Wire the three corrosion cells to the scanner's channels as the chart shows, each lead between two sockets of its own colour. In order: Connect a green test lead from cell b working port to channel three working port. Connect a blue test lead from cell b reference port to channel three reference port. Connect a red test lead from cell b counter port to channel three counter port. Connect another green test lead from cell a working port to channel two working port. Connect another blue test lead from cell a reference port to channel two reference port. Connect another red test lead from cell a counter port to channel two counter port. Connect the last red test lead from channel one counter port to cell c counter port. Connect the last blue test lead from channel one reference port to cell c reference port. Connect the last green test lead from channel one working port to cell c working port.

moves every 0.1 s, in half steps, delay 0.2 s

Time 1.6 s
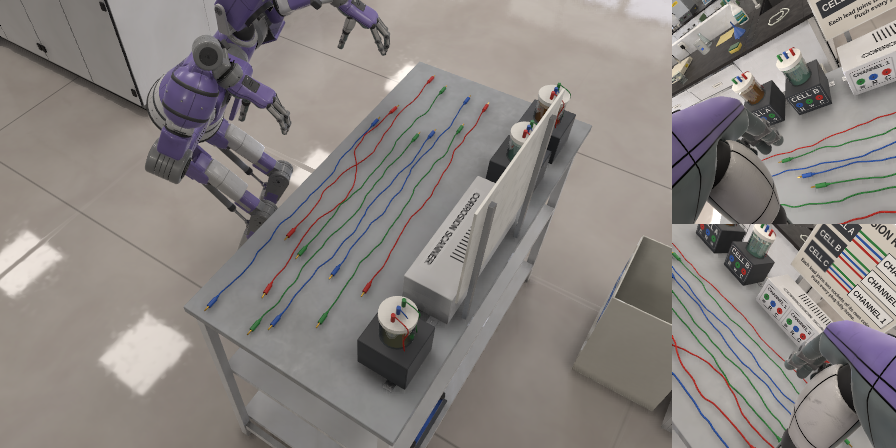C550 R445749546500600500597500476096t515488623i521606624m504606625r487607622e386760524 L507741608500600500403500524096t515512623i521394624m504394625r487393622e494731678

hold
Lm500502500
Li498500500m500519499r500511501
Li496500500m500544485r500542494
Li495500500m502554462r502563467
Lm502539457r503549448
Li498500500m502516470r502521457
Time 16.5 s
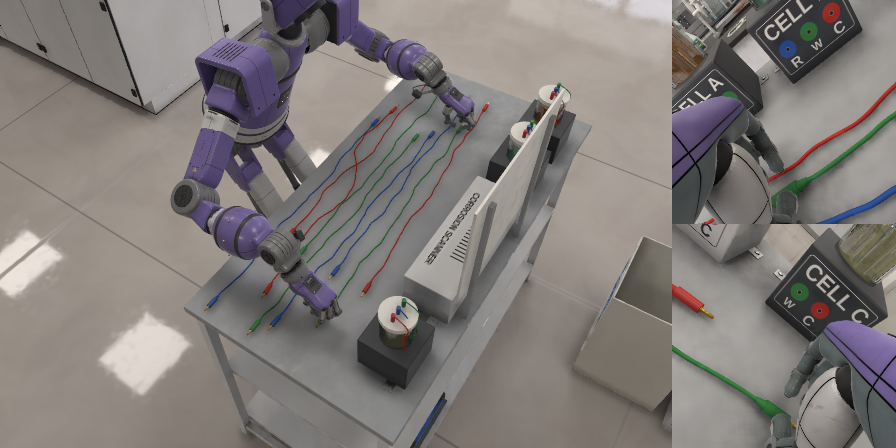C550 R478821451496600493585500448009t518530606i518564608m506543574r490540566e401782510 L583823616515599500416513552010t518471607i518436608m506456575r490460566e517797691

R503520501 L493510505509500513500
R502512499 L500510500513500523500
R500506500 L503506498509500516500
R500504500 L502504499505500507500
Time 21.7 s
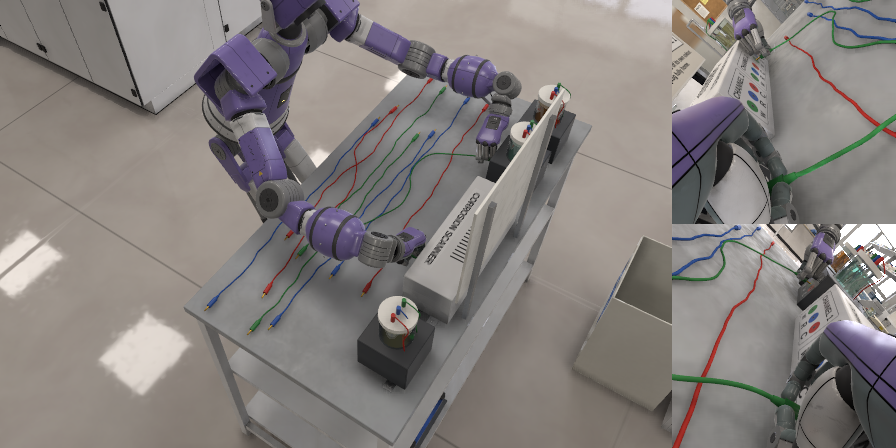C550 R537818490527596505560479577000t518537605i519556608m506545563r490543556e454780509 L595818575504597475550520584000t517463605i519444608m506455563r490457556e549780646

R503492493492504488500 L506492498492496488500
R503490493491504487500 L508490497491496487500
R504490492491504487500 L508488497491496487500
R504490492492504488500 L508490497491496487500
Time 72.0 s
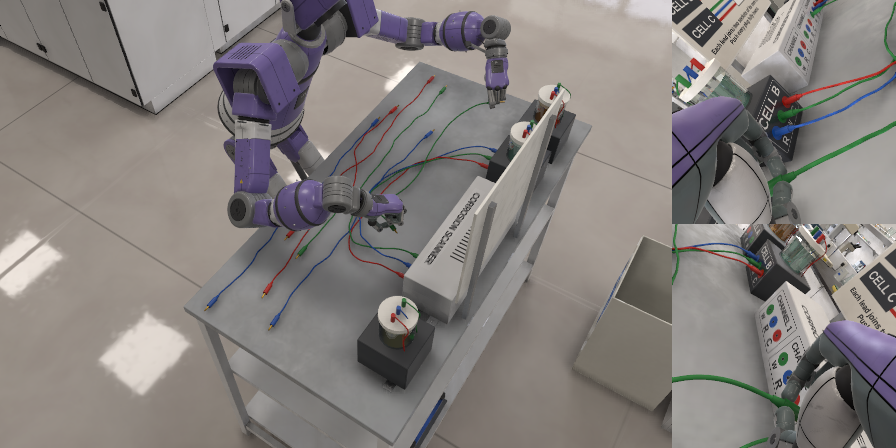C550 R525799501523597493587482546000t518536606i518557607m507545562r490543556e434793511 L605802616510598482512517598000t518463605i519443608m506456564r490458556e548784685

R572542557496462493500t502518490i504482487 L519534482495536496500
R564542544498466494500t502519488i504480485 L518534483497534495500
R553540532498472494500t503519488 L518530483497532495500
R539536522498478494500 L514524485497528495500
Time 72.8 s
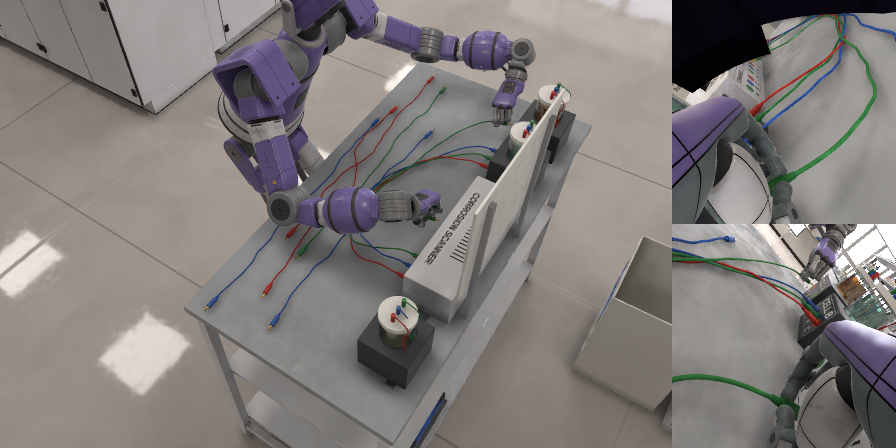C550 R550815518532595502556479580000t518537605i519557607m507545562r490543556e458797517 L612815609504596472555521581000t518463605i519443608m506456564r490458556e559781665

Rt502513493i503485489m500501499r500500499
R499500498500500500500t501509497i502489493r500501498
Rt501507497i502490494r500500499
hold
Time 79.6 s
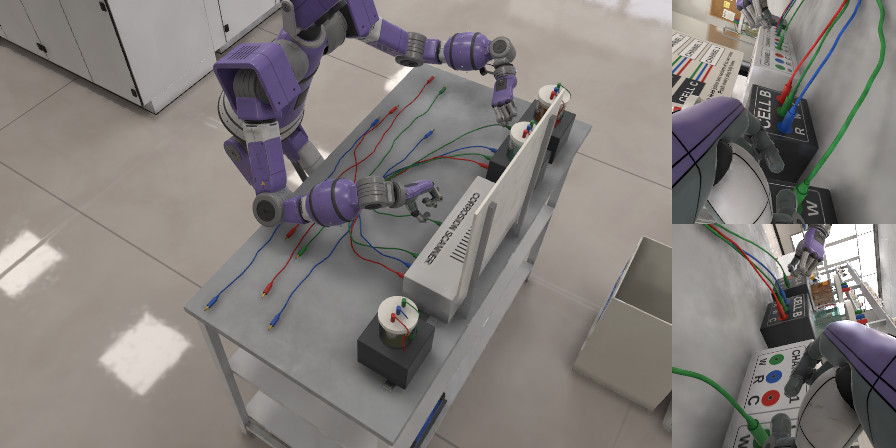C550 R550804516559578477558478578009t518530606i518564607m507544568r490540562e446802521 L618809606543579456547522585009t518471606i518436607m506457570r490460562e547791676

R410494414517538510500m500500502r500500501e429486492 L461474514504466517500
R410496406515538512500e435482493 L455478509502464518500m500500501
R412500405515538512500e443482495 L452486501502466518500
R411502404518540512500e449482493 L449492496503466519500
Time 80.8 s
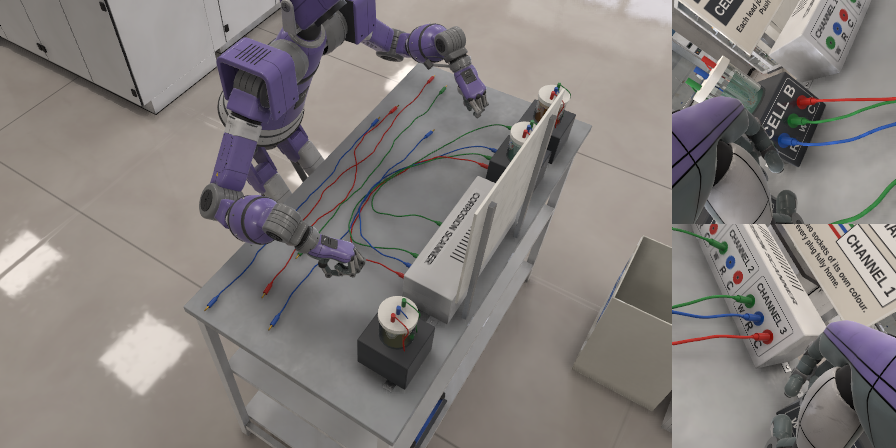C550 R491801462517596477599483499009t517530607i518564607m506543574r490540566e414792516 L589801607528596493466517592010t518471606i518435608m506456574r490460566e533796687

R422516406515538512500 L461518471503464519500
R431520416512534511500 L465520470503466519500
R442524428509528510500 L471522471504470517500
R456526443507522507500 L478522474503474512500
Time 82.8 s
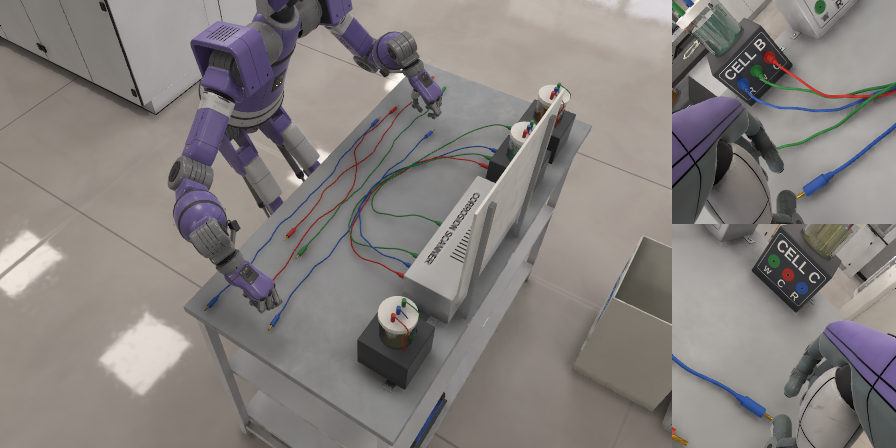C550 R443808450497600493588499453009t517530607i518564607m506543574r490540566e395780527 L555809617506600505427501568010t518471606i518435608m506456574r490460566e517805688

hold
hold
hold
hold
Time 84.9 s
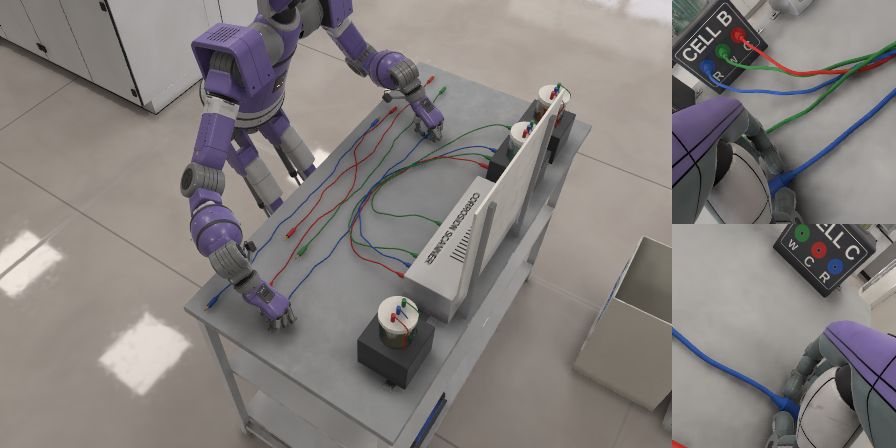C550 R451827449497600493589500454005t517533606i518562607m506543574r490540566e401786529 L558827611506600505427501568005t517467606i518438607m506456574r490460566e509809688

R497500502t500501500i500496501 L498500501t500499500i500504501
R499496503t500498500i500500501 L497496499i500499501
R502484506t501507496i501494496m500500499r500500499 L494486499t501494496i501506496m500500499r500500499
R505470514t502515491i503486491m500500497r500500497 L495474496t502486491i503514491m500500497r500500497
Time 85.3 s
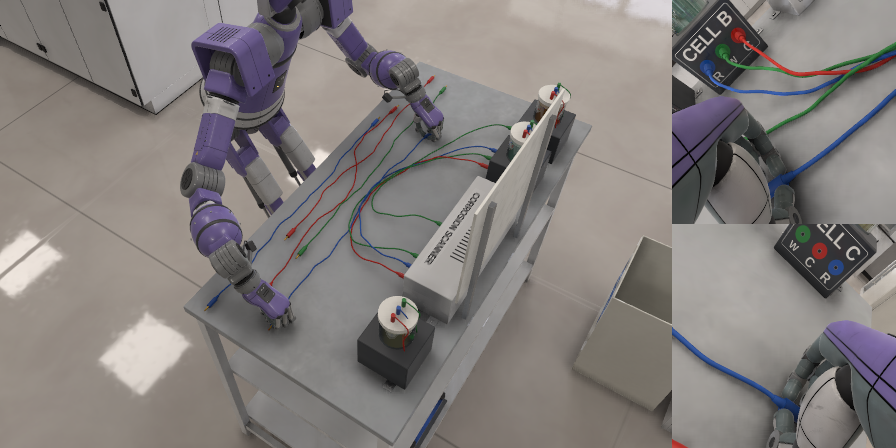C550 R450827450496600493589500454002t517534607i518559608m506543574r490540566e401786529 L558827611506600505427501568002t517466607i518441608m506456574r490460566e510809688

R511454524498492497500t503521487i504480487 L495460496497508499500t503481488i504519487
R518446534498480494500m500500497r500500497 L496450498496520498500m500500497r500500497
R527434547499470491500t503522486i504480486m500500497r500500497 L503436505493530497500t503481489i504519488m500500497r500500497
R536426560499462488500t503522485i504480485m500500497 L511428509491536497500m500500497
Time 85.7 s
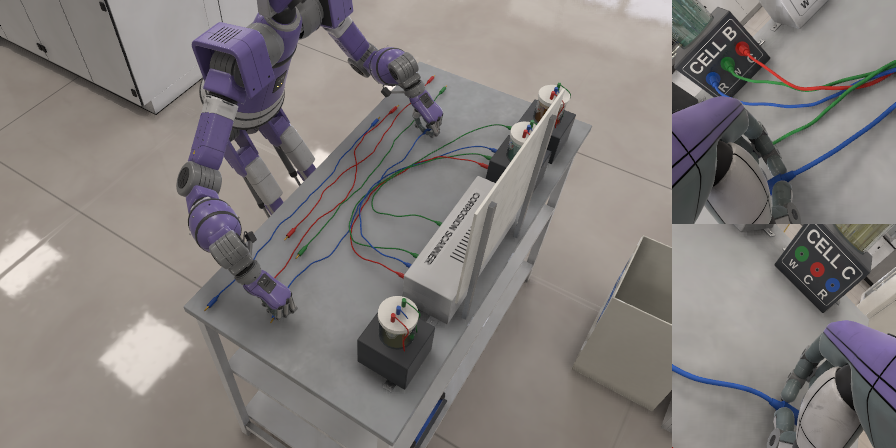C550 R452820453498600492590498457000t517535606i519558608m506544571r490540563e399786529 L556821610506600504430501571000t518463604i519443606m506456571r490460563e512808687

R545426569498458487500m500500497r500500497 L522424519489540495500i504519487m500500497r500500497
R550426572498456487500m500500497 L531424527489544495500m500500497
R549434571499458488500t503523483m500500497r500501497 L536430531488542496500m500500497r500499497
R545442566499462488500 L537440533489538498500
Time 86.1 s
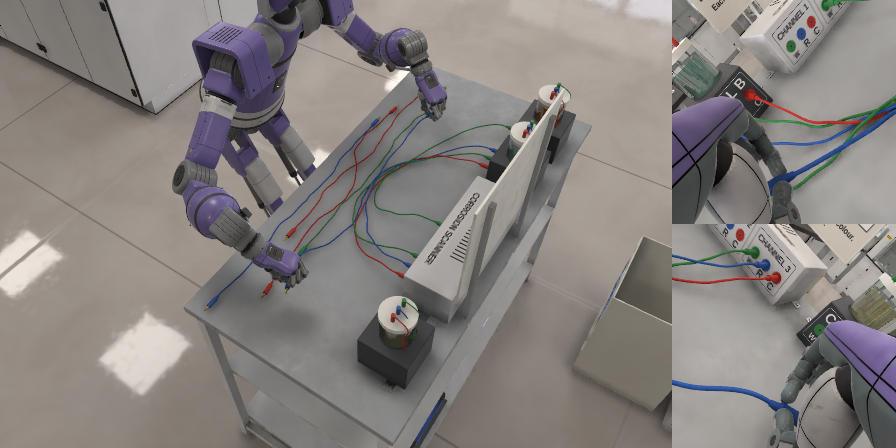C550 R461805466509599491598490484000t517535608i519557608m506544567r490540559e396785530 L560805612510599496452509587000t518463605i519443607m506456567r490460559e519802692

R540454558500468490500t503524481i503483489m500501498 L533452531491532497500m500499497
R531466544500474493500t503519488i503485492m500501498r500501499 L527462525493526497500r500499499
R519482524499486496500t503517490m500501498 L516478513497516499500
R493508490501506502500t499500503i499500504m500499511r500499509 L494508495501494502500
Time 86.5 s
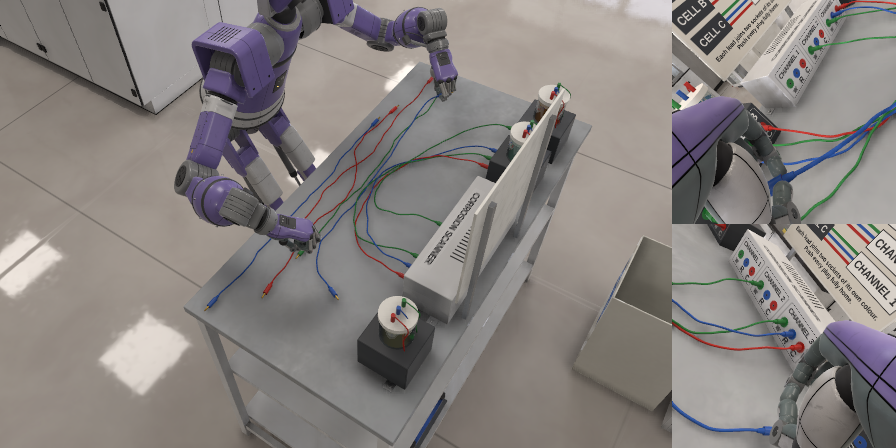C550 R470793479518598493598483510000t518542603i520551603m506544564r490541557e398784528 L567793618510598486477516596000t518463605i519443607m506456564r490459557e526793699

Rt500504499i500498500m500499510
Rt502513492i502490494m500500505r500500504
Rt504522484i504482487m500500497r500500497
Rt504522484i504482486r500500497
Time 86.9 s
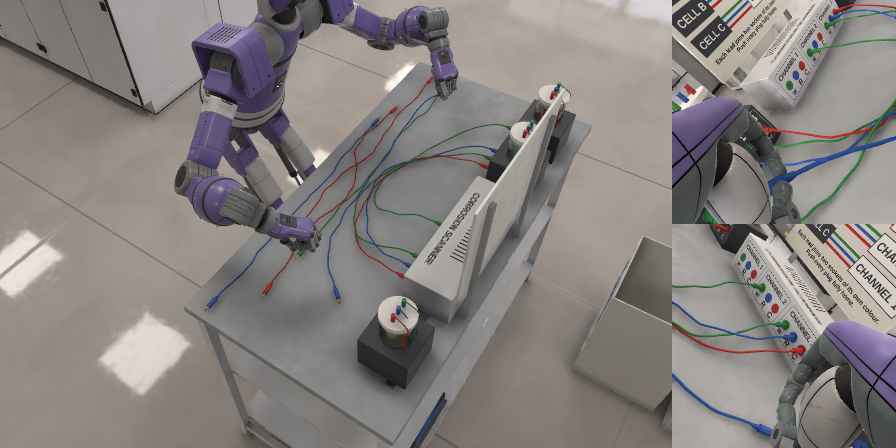C550 R470793479517598493598483509000t517541606i519551607m506543572r490540565e398784528 L566794618510599486477516596000t518463605i519443607m506455563r490458556e526792699

R502504499t504520486i504483487m500500498
R507512493499498503500t502511492i502491493m500500501r500500501
R516522484499494506500t501497499i499505499m500500502r500500503
R523532477498492508500t500488501i498513501m500500502r500500504
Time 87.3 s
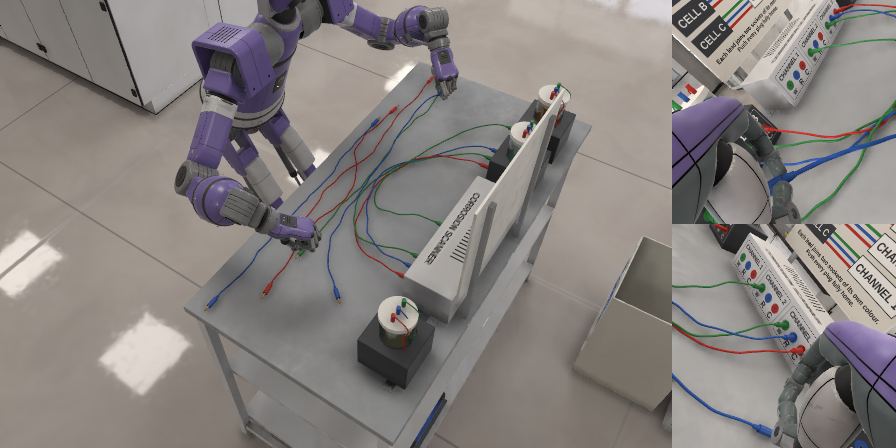C550 R470794479517598493598483509000t517542606i519551607m507543569r490540561e398784528 L567794618510599486477516596000t518463605i519443607m506455563r490458556e526792699

R528542471498490508500t500488502i498513502m500500502
R534550465498490511500m500500502r500500502 Li505519485r500499499
R537554462496488512500t500496500m500500502
R535552466498490511500m500500503
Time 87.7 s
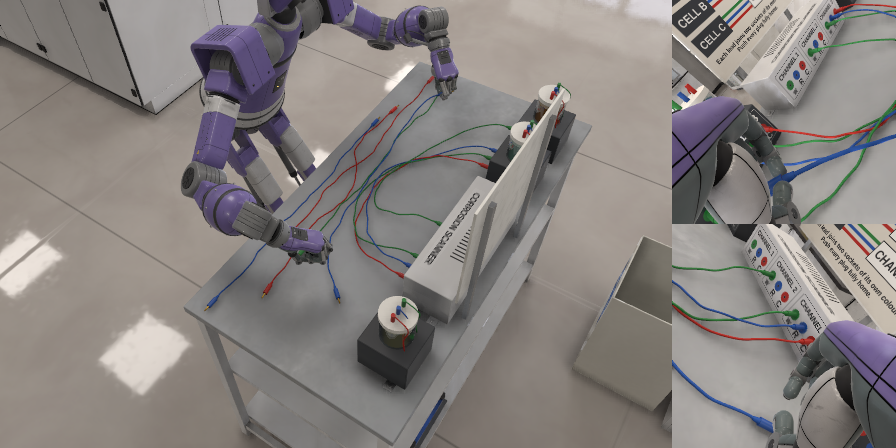C550 R475802474512599493598489516007t517531607i518563608m507543571r490540565e404782525 L567794618510599486477516596000t518463605i519443607m506455563r490458556e526792699

R532546468498490511500
R525536476497492509500
R517526483497494507500
R509514492
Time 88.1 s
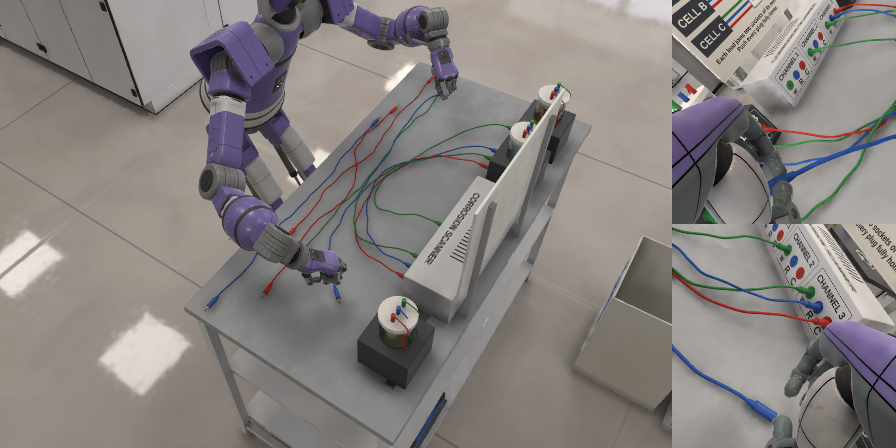C550 R482812466504600493597498524010t517529606i517565608m507543574r490540566e416779520 L567794618510599486477516596000t518463605i519443607m506455563r490457555e526792699

hold
hold
R507516507 Lt503482489
R515536514
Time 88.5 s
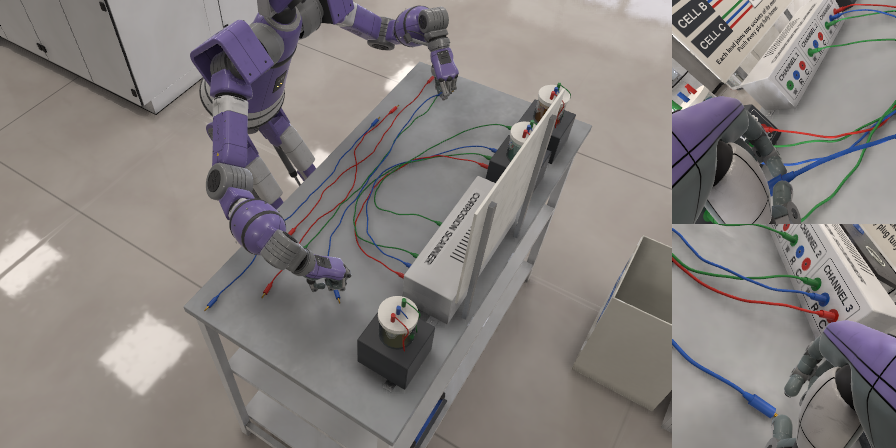C550 R484815465502600492597500525010t517529606i517565608m507543575r490540566e421777519 L567794618510599486477516596000t518463605i519443607m506455563r490457555e526792699

R517552517
R513554515
R507546510
R503532505
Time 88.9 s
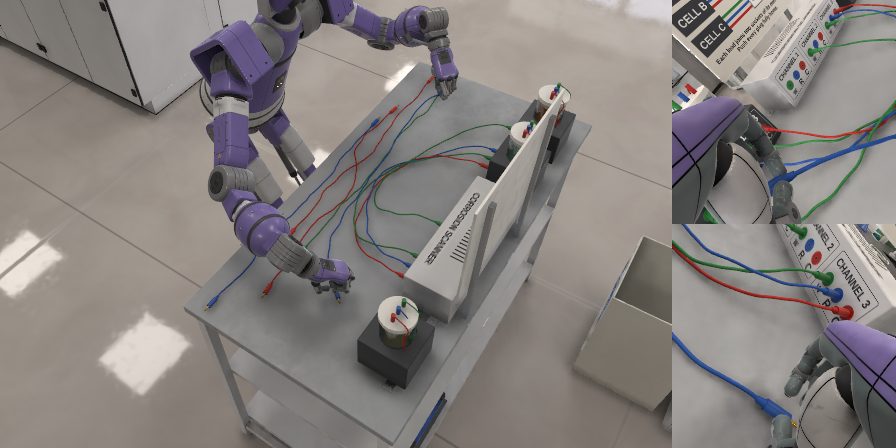C550 R487822468502600492597500525010t517529606i517565608m507543575r490540566e422780521 L567794618510599486477516596000t518463605i519443607m506455563r490457555e526792699

R501516502
hold
hold
Rt500505500i500496501
hold
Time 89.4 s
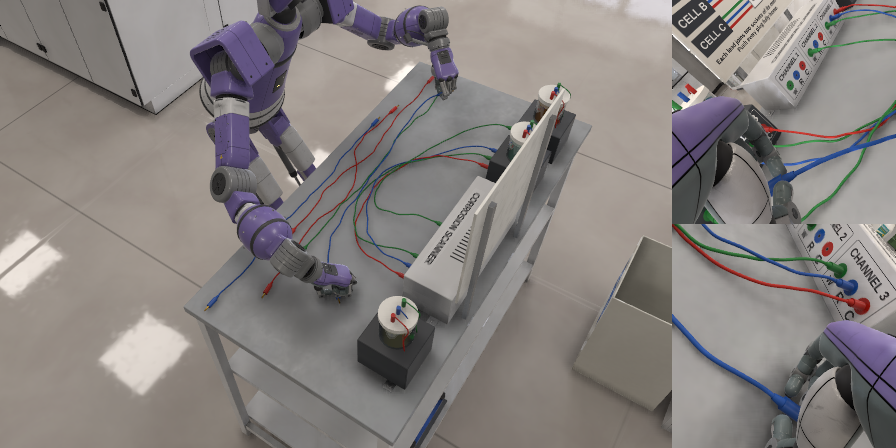C550 R487827468502600492597500525010t517529606i518564607m507543575r490540566e423783523 L567794618510599486477516596000t518463605i519443607m506455563r490457555e526792699

Ri500496501
R497504499i500496501
R497500499t500501500i500496501 Lt502482490i505520484
R497496499t500502500i500496500
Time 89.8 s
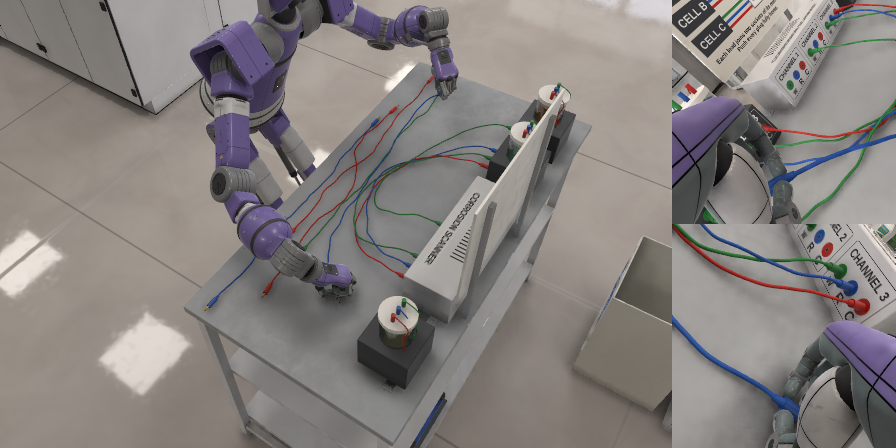C550 R488827469502600492597500525003t517534606i518561607m507543575r490540566e423783523 L567794618510599486477516596000t518463605i519443607m506455563r490457555e526792699

R497490502t501502498i501497498m500500499 L500498500499502498500
R497478509t502510493i502490493m500500497r500500498 L502498503499506498500
R495464518501496497500t503518488i504483488r500500497 L503498505499510498500
R494454526501492494500t502520488i504482488m500500497r500500497 L506496505496514498500
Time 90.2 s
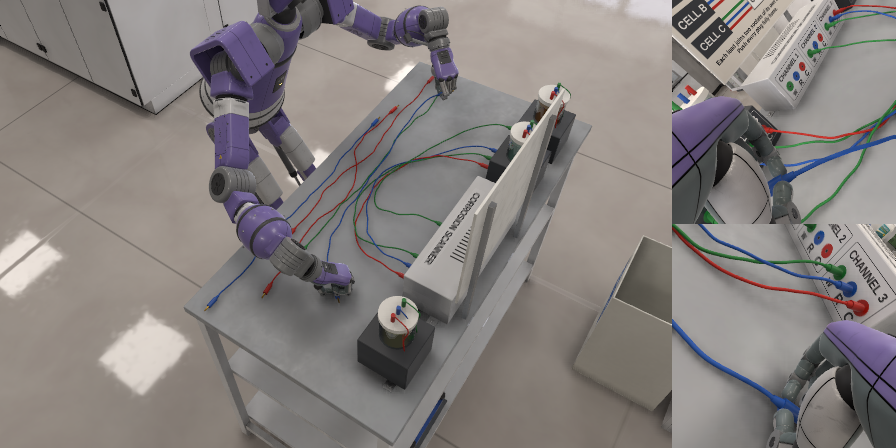C550 R487826469502600492597500525001t518535606i519557607m507543574r490540566e422783523 L567793618510598485478517596000t518463605i519443607m506455563r490457555e526792699

R493444536503490493500t502520489i504481488m500500497r500500497 L506496505494516499500
R493434546502486492500m500500497r500500497 L503498505494518499500
R493426561502480489500i504480487m500500497r500500497 L503498505496518498500
R493424571504478488500m500500497r500500497 L506498505496518498500
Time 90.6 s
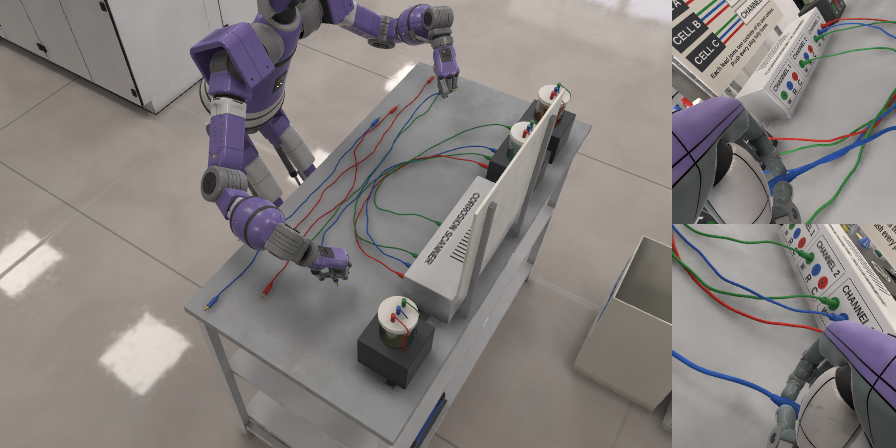C550 R486815476506600493595496531000t518537605i519557607m507543570r490540562e417783523 L568793619509598481488520597000t518463605i519443607m506455563r490457555e527792700

R494428572505478489500 L506496505496518498500
R496436568505480489500i504480485m500500497r500501497 L505496504496518498500
R496446558506484491500 L505498504496518498500
R498456550504486492500 L503498505494518499500
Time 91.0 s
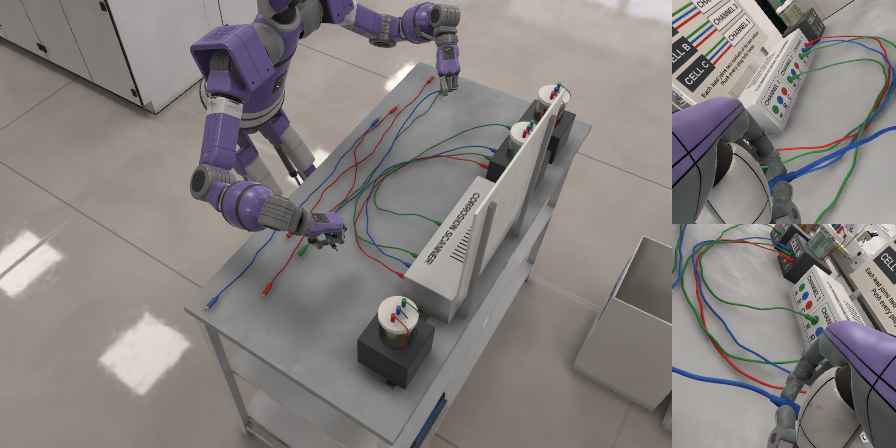C550 R485799490515599495589488545000t517537605i519556608m507543566r490541559e409783524 L569792620508597477502523597000t518463605i519443607m506455563r490457555e527791700

R499472534504490495500m500501498r500501499 L502498503496514498500
R500488517
L500500500500502500500
hold
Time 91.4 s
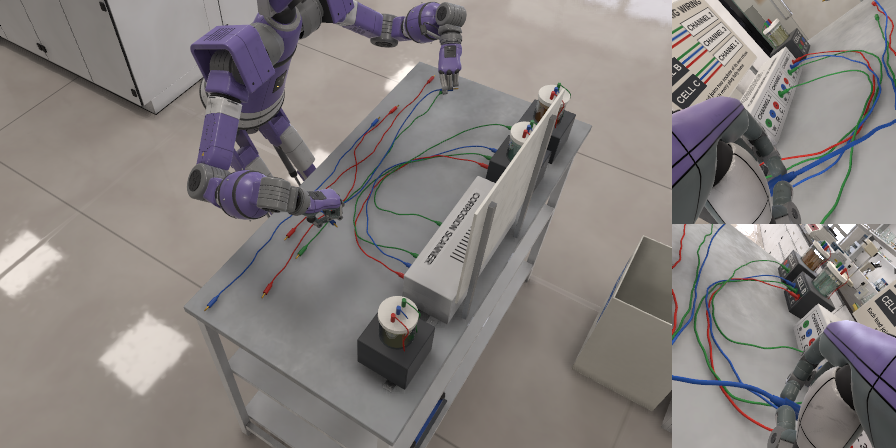C550 R485791500520598499584483552000t517537605i519556608m507544564r490542556e407783525 L569792621507596473513526596000t518463605i519443607m506455563r490457555e528790700

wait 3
R502500499
hold
Lt502483491i505520483
hold
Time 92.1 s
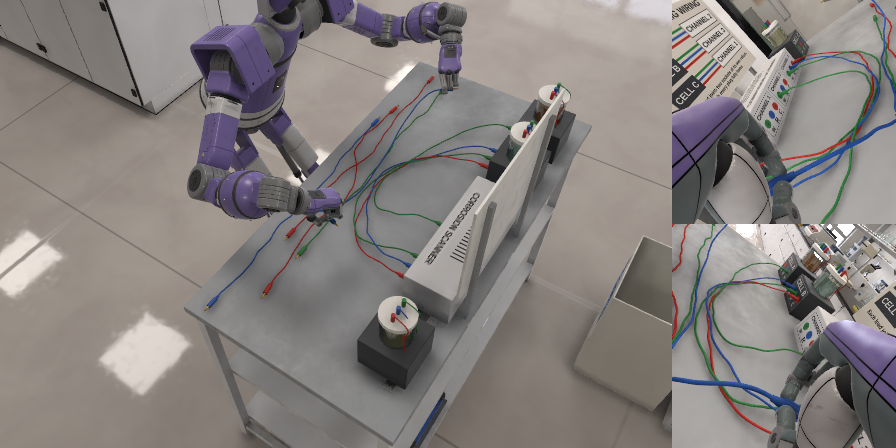C550 R485791500520598500584483552000t517537605i519556608m507544563r490542556e408783525 L569792621507596473514526596000t518463605i519443607m506455563r490457555e529790700

hold
B503502500
B512508501
B523517501
L510504500 B533524502
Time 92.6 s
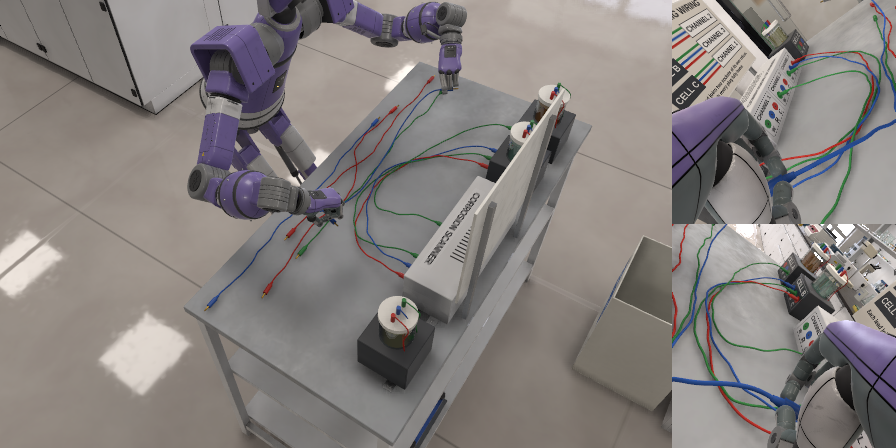C550 R485791500520598500584483552000t517537605i519556608m507544563r490542556e408783525 L569791621507596473514526596000t518463605i519443607m506455563r490457555e529790700

B539529502
B541530503
B537527502
B528520502
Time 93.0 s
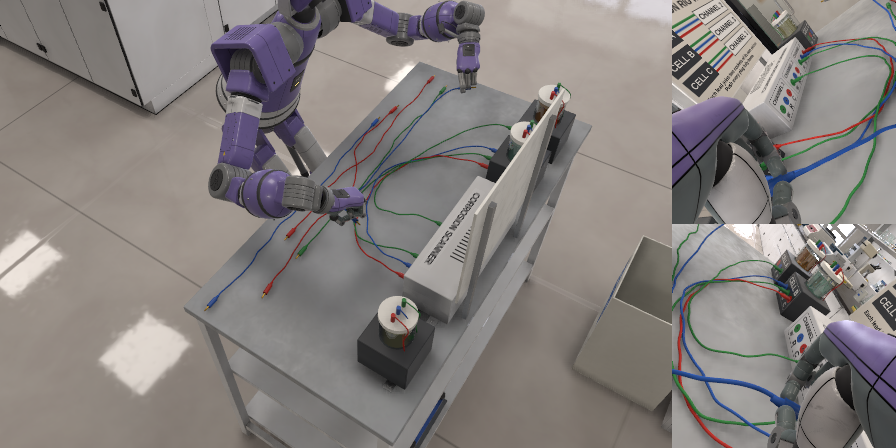C550 R502791500520598500583483552000t517537605i519556608m507544563r490542556e424783525 L585792622507596473513526596000t518463605i519443607m506455563r490457555e544790701

B516511501
R493498500499500498500
hold
hold
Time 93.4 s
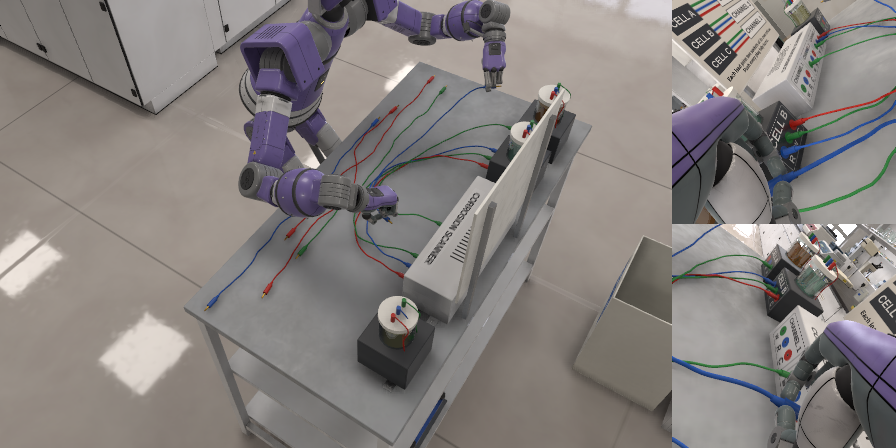C550 R519792501520598500583483553000t517537605i519556608m507544563r490542556e440783525 L602792623506596473512526596000t518463605i519443607m506455563r490457555e559790701

Rt503519489i504480484m500501500r500501500
hold
hold
hold
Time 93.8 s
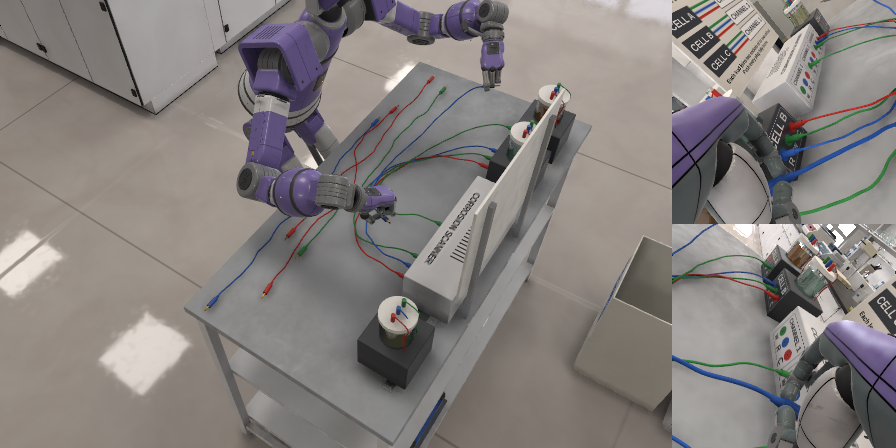C550 R517791501521598499583483553000t517537605i519556608m507544563r490543556e440783525 L600791623507596473513526596000t518463605i519443607m506455563r490457555e559790701

R516512509501494497500 L509516496497508499500
R537528519502486492500 L522532493496516498500
R553540525502480489500 L531546489493524497500
R559546527504478488500 L537550487492528496500
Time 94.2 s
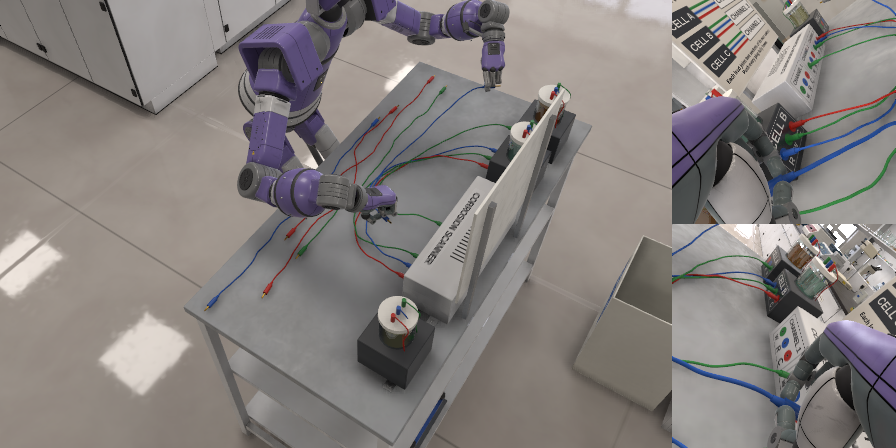C550 R519792502521598500582482554000t518537605i519556608m507545563r490543556e441784525 L601793623507596473515526595000t518463605i519443607m506455563r490457555e559790701

R568556529503474486500 L540558485492532496500
R569560528502472484500 L540558485492530496500
R562556521503476486500 L538554484493528497500
R551548514504480488500 L532544486495524496500
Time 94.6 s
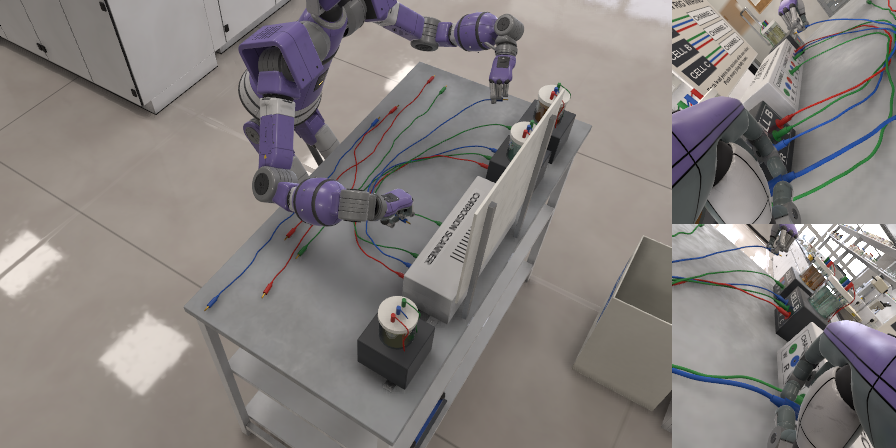C550 R532802508529595506570474566000t518537605i519556608m507545563r490543556e450789528 L609803620503594467534531589000t518463605i519443607m506455563r490457555e562791694

R536540507502484492500 L524534489495518496500t502483492i505520482
R526532502500488493500 L518526490496514498500
R514518500 L509512496499508498500
L503504498
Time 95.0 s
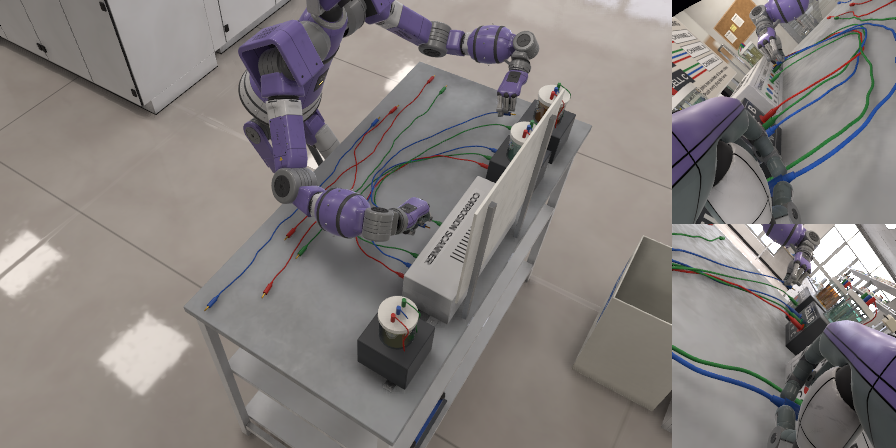C550 R543813511536592514556467576000t518537605i519556608m507545563r490543556e462791530 L615813616498592462550534580000t518463605i519443607m506455563r490457555e568789684

hold
hold
Rt503518490i504480483
hold
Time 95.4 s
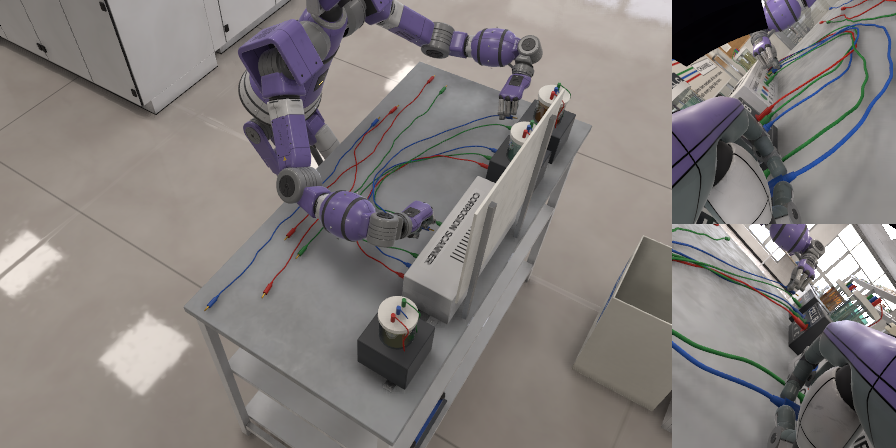C550 R545815511537592515553466578000t518537605i519556608m507545563r490543556e464791530 L617815616497592461553534577000t518463605i519443607m506455563r490457555e569788681

hold
R499500498
hold
hold
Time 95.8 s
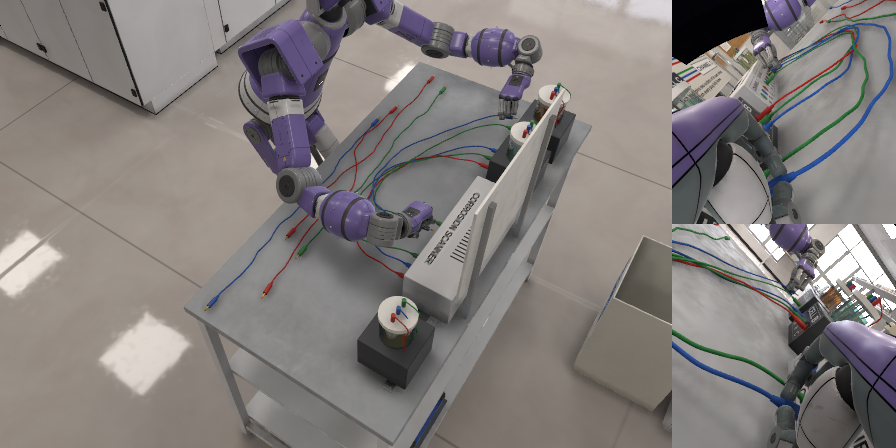C550 R545815511537592514553466577000t518537605i519556607m507545563r490543556e464791530 L617815616497592461553534578000t518463605i519443607m506455563r490457555e569788681

hold
R505508497504494499500 L506508498497508502500
R510514493509490496500 L511516495493516504500
R512514492509488496500 L514516493492518506500
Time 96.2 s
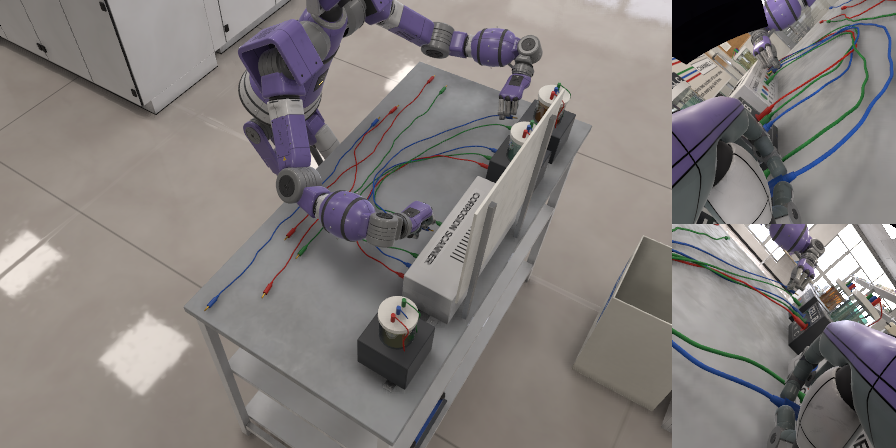C550 R545815511537592515553466578000t518537605i519556607m507545563r490543556e464791530 L617815616497592461553534577000t518463605i519443607m506455563r490457555e569788681

R509512492506492498500 L510512493493514504500
R508506494503496498500 L508506494497508502500
R510502493 L509502492
R510498493 L510500493
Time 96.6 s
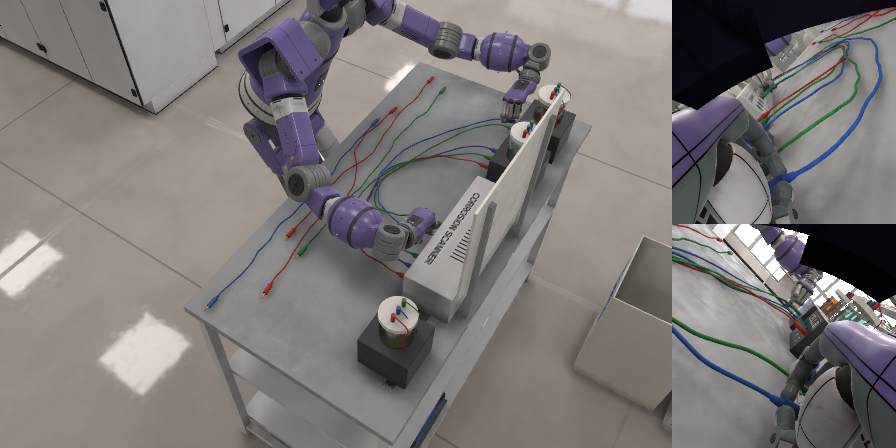C550 R547818510538589523547460579000t518537605i519556607m507545563r490543556e470788529 L619818614488589457560541569000t518463605i519443607m506455563r490457555e574783674

R508500494 L509500496
R507500496 L508498494
R507500496 L507500496
R507498496499502498500 L505500497499498498500
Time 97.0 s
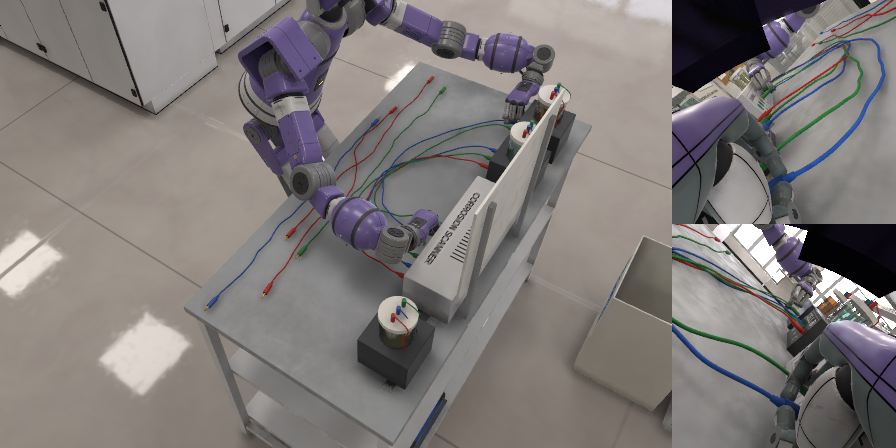C550 R549818508539589524546459579000t518537605i519556607m507545563r490543556e473786528 L621818613488589457561541568000t518463605i519443607m506455563r490457555e576780670

R505498497498504497500 L505498497497494495500
R505496497496510493500 L505494497494488492500
R504492495493514490500 L507492496492484488500t501484493i505520481
R504490495492516488500 L508490497491484490500
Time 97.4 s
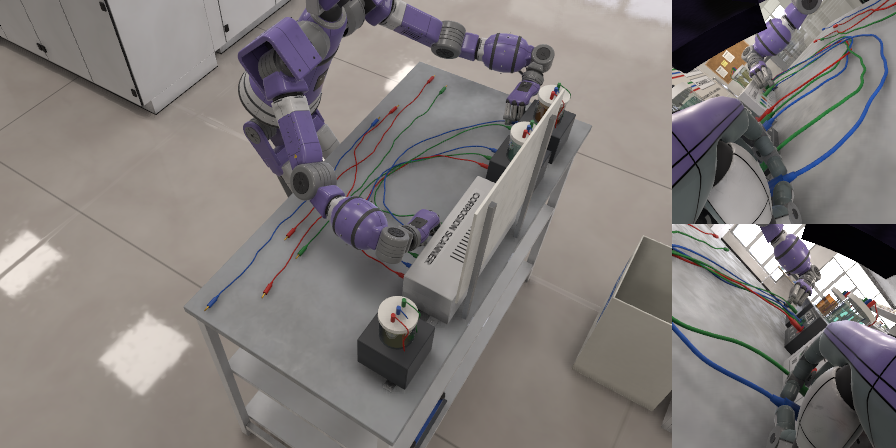C550 R550818508540589522547459579000t518537605i519556607m507545563r490543556e474786529 L621818613491589456560540569000t518463605i519443607m506455563r490457555e576780670

R506490494492518488500 L508488497492484491500
R506492494493516490500 L508488497492482491500
R506492494493516490500 L508490497491482490500
L506494498
